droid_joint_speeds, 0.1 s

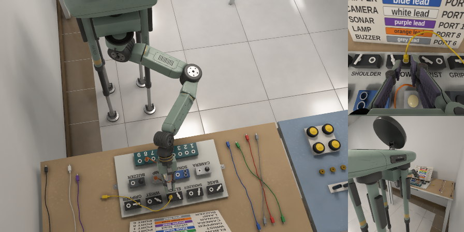R joints -63 80 88 104 130 58 -46, 896 85 85, 73 -4 -68, -4 -100 1, 20. Torso joints 611. Base. Camera 1141 -40 1533, -37 15 -92, 24 97 6

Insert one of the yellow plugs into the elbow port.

[-0.01, 0.30, -0.37, 0.18, -0.71, 0.60, -0.19, 0.83, 0.000, 0.000, 0.000, 0.00]
